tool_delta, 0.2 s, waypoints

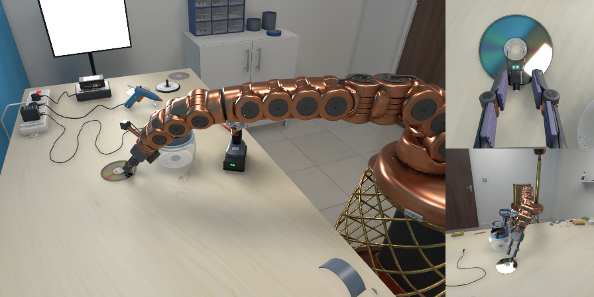R -297 634 858, -56 79 27, 44 0 90, 31. Camera 674, 0 55 83, 100 -1 0

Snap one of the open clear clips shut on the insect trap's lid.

R490510438492503509469
